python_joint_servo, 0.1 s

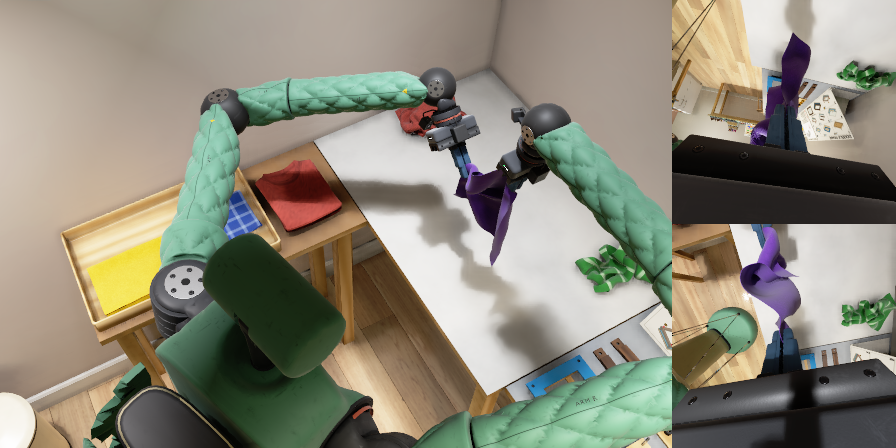R joints 117 38 -101 109 112 -79 -1, 716 -60 446, 6 16 -98, 94 -35 0, 2. L joints 82 44 -76 99 -57 74 -60, 766 84 323, -25 -67 -70, 94 -35 0, 2. Torso joints 701. Base. Camera -187 -426 1620, 41 41 -82, 67 -74 -4
right.servo_j([2.043, 0.667, -1.755, 1.896, 1.949, -1.382, -0.020])
right.gripper.move(0.002)
left.servo_j([1.431, 0.771, -1.324, 1.721, -0.990, 1.297, -1.043])
left.gripper.move(0.002)
torso.move(0.701)
base.move(0.000, 0.000, 0.000)

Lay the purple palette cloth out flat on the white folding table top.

right.servo_j([2.043, 0.668, -1.756, 1.897, 1.947, -1.383, -0.020])
right.gripper.move(0.004)
left.servo_j([1.433, 0.771, -1.325, 1.722, -0.991, 1.297, -1.041])
left.gripper.move(0.000)
